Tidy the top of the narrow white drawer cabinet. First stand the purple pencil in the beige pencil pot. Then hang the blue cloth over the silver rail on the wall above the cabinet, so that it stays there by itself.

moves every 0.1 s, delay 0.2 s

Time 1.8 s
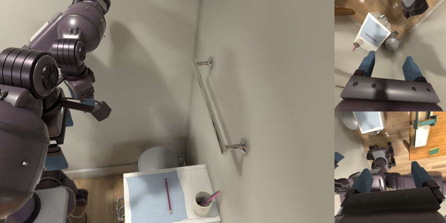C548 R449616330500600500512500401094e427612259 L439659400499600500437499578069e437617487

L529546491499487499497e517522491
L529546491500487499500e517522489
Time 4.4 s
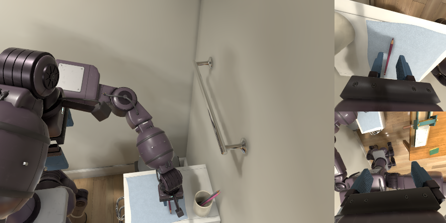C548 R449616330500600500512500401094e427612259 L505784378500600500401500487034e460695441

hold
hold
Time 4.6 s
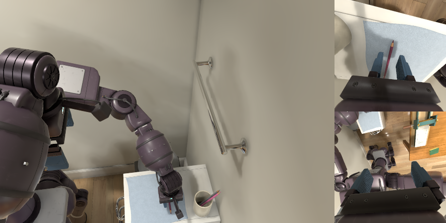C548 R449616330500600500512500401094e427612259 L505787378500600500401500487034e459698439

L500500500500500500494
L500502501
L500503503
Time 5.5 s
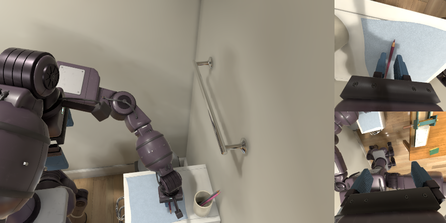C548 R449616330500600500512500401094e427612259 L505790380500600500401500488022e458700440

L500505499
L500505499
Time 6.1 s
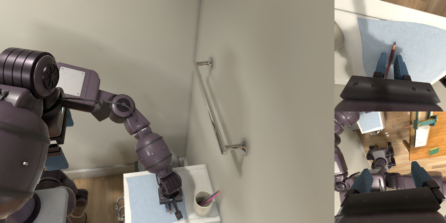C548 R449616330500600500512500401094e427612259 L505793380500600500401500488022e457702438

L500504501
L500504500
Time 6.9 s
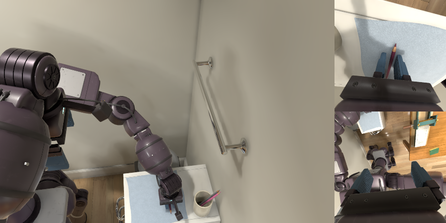C548 R449616330500600500512500401094e427612259 L505795380500600500401500488022e457704437

hold
L499499500500500500478
hold
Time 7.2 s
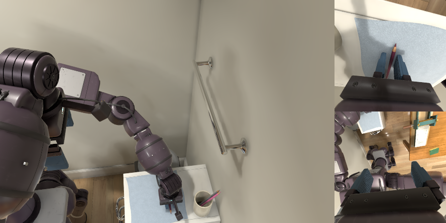C548 R449616330500600500512500401094e427612259 L505795380500600500401500488022e457704437

L500499500
hold
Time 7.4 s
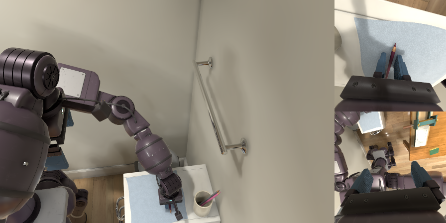C548 R449616330500600500512500401094e427612259 L505795380500600500401500488022e457704437

hold
hold
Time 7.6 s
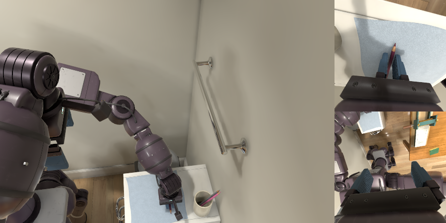C548 R449616330500600500512500401094e427612259 L505795380500600500401500488009e457703438

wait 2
L500497500
L501492500
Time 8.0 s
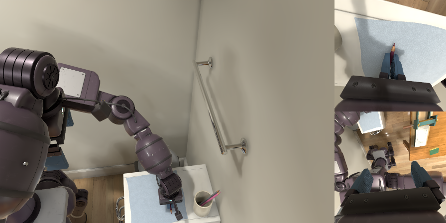C548 R449616330500600500512500401094e427612259 L505795380500600500401500488007e457703438

L503484499498499499500
L506478497496498497500
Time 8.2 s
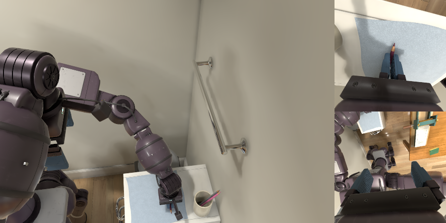C548 R449616330500600500512500401094e427612259 L505794380500600500401500488007e457703438

L511473496492496495500
L515471495490494494500
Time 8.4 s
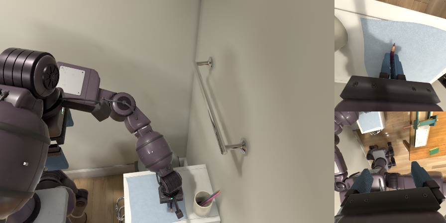C548 R449616330500600500512500401094e427612259 L506790380501600498401501487007e458701440

L518470494488493492500
L520469492486493491500
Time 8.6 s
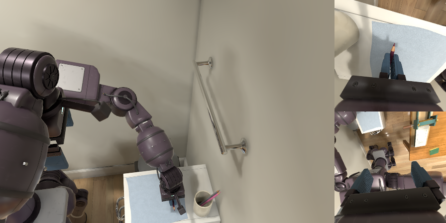C548 R449616330500600500512500401094e427612259 L508784379506600492401504483007e459697443

L520469494485492490500
L519470495485492490500
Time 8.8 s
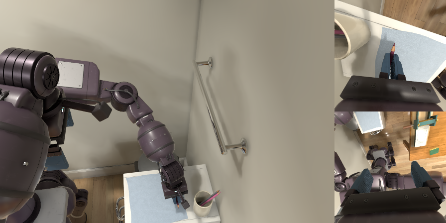C548 R449616330500600500512500401094e427612259 L512777377512598483403508477007e460694447

L518470496486492490500
L517470497486492491500
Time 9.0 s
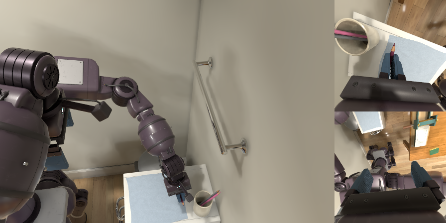C548 R449616330500600500512500401094e427612259 L517771376521594474405512470007e460692452

L517470498485492491500
L516471500486492490500
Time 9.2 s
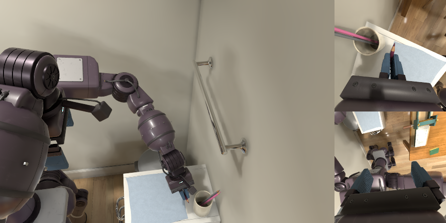C548 R449616330500600500512500401094e427612259 L520764375529589465408515463007e460690456

L515472501486492490500
L514473501486492490500
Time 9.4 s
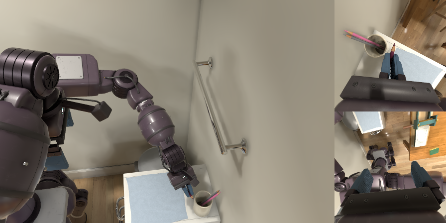C548 R449616330500600500512500401094e427612259 L524758375537583458412517456007e460688460

L513475502486492490500
L512477502486492490500
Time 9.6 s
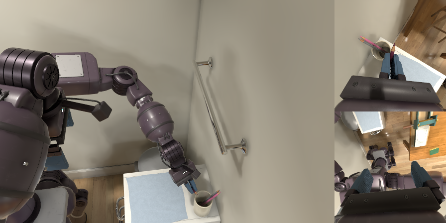C548 R449616330500600500512500401094e427612259 L527752375545575452416518449007e459688464

L511479503485492490500
L510481504485492490500
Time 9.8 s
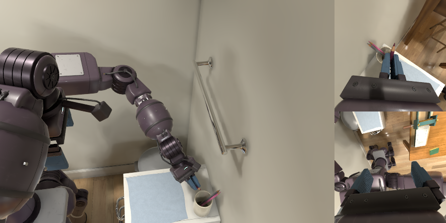C548 R449616330500600500512500401094e427612259 L530746375553567448420518442007e458689468

L509484504486492491500
L508487504486492490500
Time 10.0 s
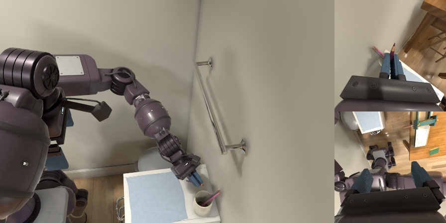C548 R449616330500600500512500401094e427612259 L532742376561557444425517436007e456694471

L507490504486492490500
L506493504486492490500e472557489
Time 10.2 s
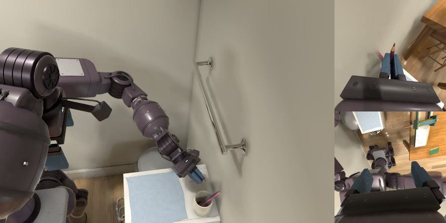C548 R449616330500600500512500401094e427612258 L534738377567547442430514430007e453701473

L506494503486492491500e464568475
L504498504487492492500e457571461
